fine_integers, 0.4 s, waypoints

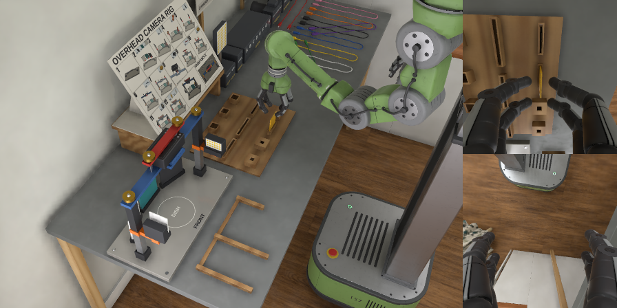R 84 -369 69, 0 0 -100, 98 17 0, 126, tips 18 -74 147, 18 74 147, -18 74 147, -18 -74 147. L 469 59 97, 0 0 -100, -100 0 0, 24, tips 18 20 146, 18 -20 147, -18 -20 147, -18 20 147. Base. Camera 103 1176 1133, 29 -61 -73, -90 -43 0
8437,-36890,6919,-20169,-24033,41,12610,1845,-7385,14667,1842,7367,14672,-1842,7368,14672,-1842,-7369,14672,46939,5943,9655,22172,-22232,-67,2373,1844,1981,14632,1842,-1992,14700,-1842,-1965,14683,-1842,1969,14671,0,0,0

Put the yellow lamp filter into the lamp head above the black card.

8435,-36878,6925,-20177,-24043,66,12610,1845,-7381,14669,1842,7362,14675,-1842,7362,14675,-1842,-7362,14675,46523,5826,8386,22258,-22129,-60,2241,1844,1882,14684,1842,-1796,14698,-1842,-1820,14681,-1842,1823,14669,1,11,0
